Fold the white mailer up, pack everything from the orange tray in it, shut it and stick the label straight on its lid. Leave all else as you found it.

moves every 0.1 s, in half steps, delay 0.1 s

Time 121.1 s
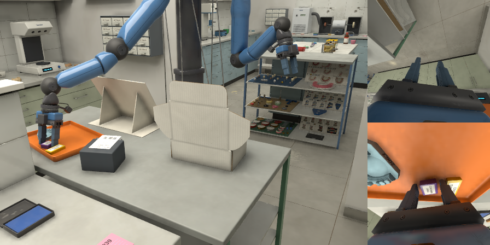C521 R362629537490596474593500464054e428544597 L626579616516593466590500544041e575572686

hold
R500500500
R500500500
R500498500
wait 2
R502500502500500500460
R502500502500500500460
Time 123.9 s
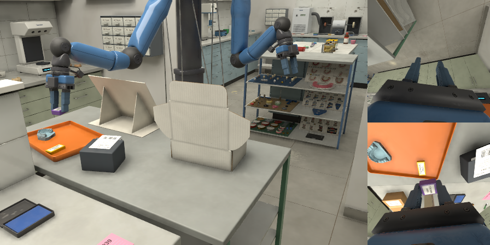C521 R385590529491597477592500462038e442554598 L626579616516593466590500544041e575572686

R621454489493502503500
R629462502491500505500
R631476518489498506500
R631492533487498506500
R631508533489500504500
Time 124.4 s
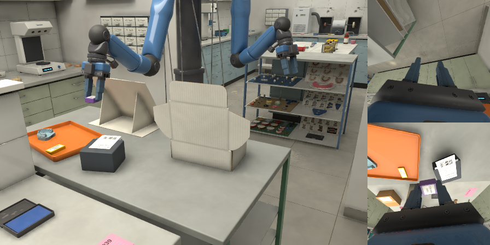C521 R419580529485594470592502461038e460563605 L626579616516593466590500544041e575572686

R632518525493500503500
R630528512498502502500
R629534502
R629536492501502496500
R624536487503504496500
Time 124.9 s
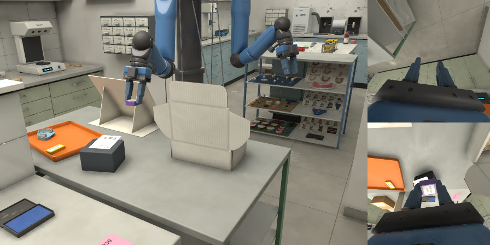C521 R455586533483593466591503460038e477570621 L626579616516593466590500544041e575572686

R620536484505504495500
R619534480505504495500
R619534480505504495500
R624538483505502495500
R628538482505502495500
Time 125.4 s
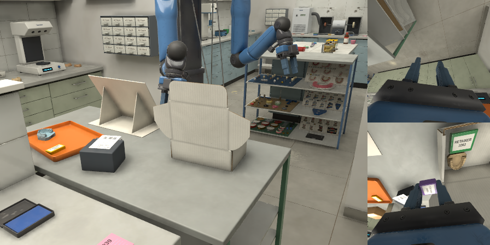C521 R488596529484594471590501456038e483570619 L626579616516593466590500544041e575572686

R628538482505504495500
R608556483505504495500
R579574486
R542576492503500496500
R512568500
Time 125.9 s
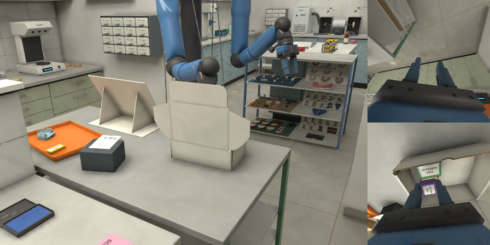C521 R516612524486596476588501453038e491567611 L626579616516593466590500544041e575572686

R500554502
R497538504
R498518502
R500506500
hold
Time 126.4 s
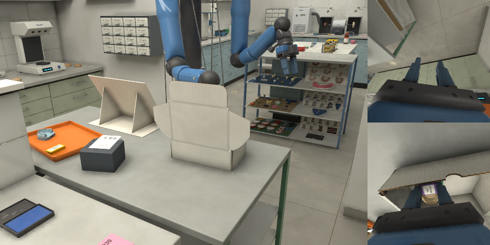C521 R516623525487596476588500453038e491567612 L626579616516593466590500544041e575572686

hold
R500498500500500500520
hold
hold
hold
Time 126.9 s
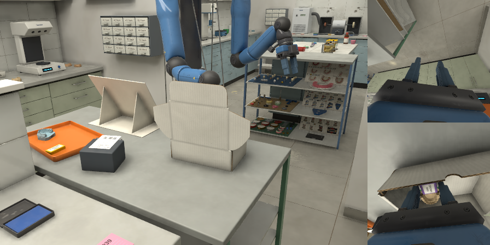C521 R516623525487596476588500453054e491567612 L626579616516593466590500544041e575572686

R500494500
R500470500
R496442501
R479416503498500500500
R456408507
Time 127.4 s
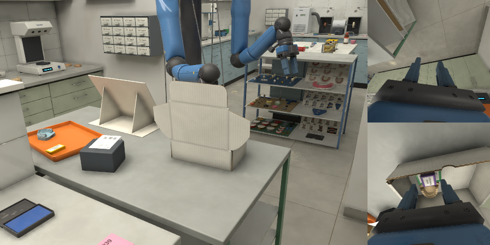C521 R516614525487596476589500454058e491567612 L626579616516593466590500544041e575572686

R421430512498500502500
R392456517
R378468519498502502500
R376468519
R374472519
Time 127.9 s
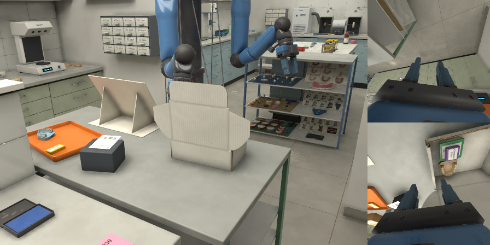C521 R490598528487595473588499453058e485569617 L626579616516593466590500544041e575572686

R372472514
R375470509500500502500
R376468503
R374466492500502502500
R375466484
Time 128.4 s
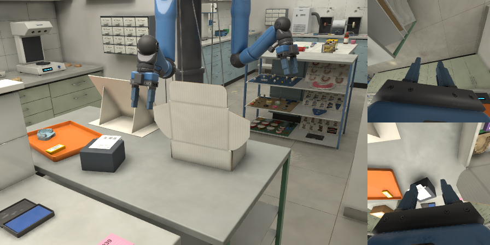C521 R456589531487595473588499453058e477570618 L626579616516593466590500544041e575572686

R376466479
R376466477504500501500
R378470479
R379478483502502500500
R381494487502502500500
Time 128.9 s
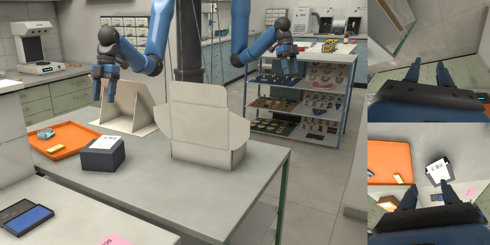C521 R422581525487596474588499453058e464564603 L626579616516593466590500544041e575572686

R382512490
R383538496502500502500
R389560501502502500500
R400576507502502500500
R409584512
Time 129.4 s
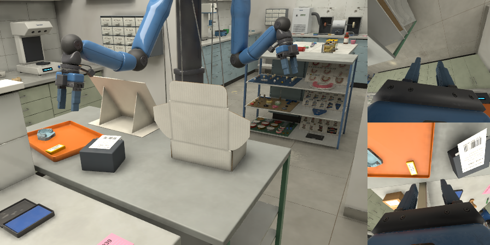C521 R390590524488596477588500452058e448556597 L626579616516593466590500544041e575572686

R418594518
R430594517500502502500
R460558512
R487518504
hold
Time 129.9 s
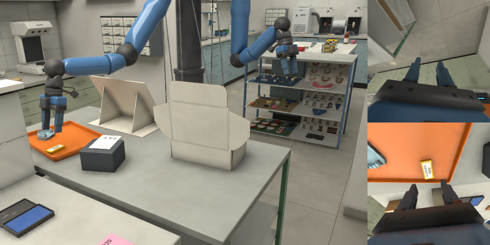C521 R373610527487597477587500451058e438550596 L626579616516593466590500544041e575572686

R504500501
R504500501500500500500
hold
R498518498
R499548496
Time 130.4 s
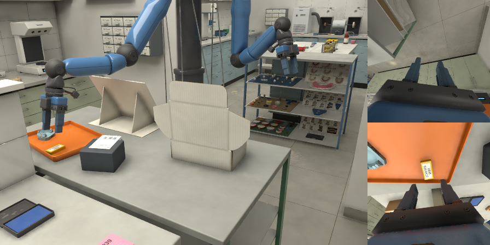C521 R373610527487596477587500451058e438550596 L626579616516593466590500544041e575572686

R499566496500498500500
R498564498
R500554500
R500542502
R500526502
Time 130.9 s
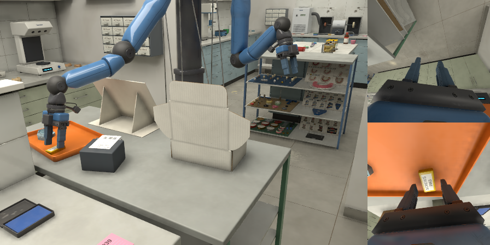C521 R373627526487597477588500452058e435547593 L626579616516593466590500544041e575572686

hold
hold
hold
hold
R500500500500500500460
R500500500500500500460
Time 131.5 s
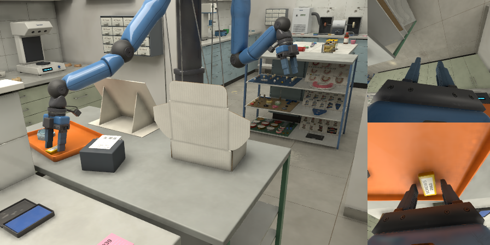C521 R373629527487597477588500452058e434545592 L626579616516593466590500544041e575572686

R500498500500500500460
R500498500500500500460
R500500500500500500464
hold
hold
hold
